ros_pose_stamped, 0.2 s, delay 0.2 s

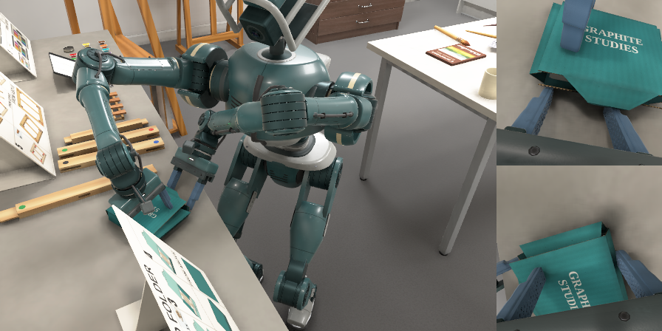R 458 -118 41, -27 8 -96, 92 -26 -28, 90. L 351 -118 18, 66 -13 -73, -19 -98 1, 64. Base. Camera 1035 414 761, -72 -35 -60, -44 90 0
right_pose: {position: {x: 0.4585, y: -0.1183, z: 0.0409}, orientation: {x: -0.790, y: -0.596, z: 0.085, w: 0.116}}
right_gripper: {position: 0.0897}
left_pose: {position: {x: 0.3507, y: -0.1178, z: 0.0179}, orientation: {x: 0.927, y: -0.085, z: 0.362, w: 0.039}}
left_gripper: {position: 0.0644}
base: {forward: 0.0000, left: 0.0000, turn_left: 0.000}

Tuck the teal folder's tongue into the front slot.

right_pose: {position: {x: 0.4546, y: -0.1177, z: 0.0352}, orientation: {x: -0.796, y: -0.600, z: 0.048, w: 0.065}}
right_gripper: {position: 0.0895}
left_pose: {position: {x: 0.3509, y: -0.1177, z: 0.0178}, orientation: {x: 0.927, y: -0.086, z: 0.362, w: 0.039}}
left_gripper: {position: 0.0645}
base: {forward: 0.0000, left: -0.0001, turn_left: 0.000}
